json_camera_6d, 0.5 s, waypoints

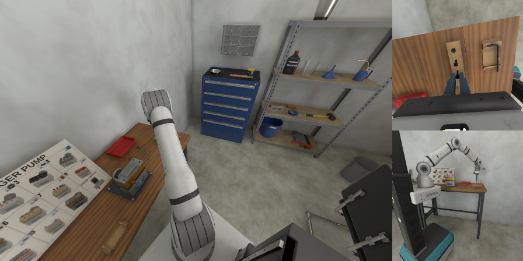R -273 -4 945, 0 76 65, 91 26 -31, 9. Base. Head -51 40. Camera 1496, 0 -76 -64
{"arm": {"position": [-0.273, -0.004, 0.945], "rotation": [0.407, -0.589, 0.698, 0.913, 0.264, -0.310], "gripper": 0.009}, "base": [0.000, 0.000, 0.000], "head": [-0.886, 0.701]}

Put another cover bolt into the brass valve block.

{"arm": {"position": [-0.275, -0.044, 0.906], "rotation": [0.407, -0.589, 0.698, 0.914, 0.264, -0.309], "gripper": 0.000}, "base": [0.000, 0.000, 0.000], "head": [-0.886, 0.701]}
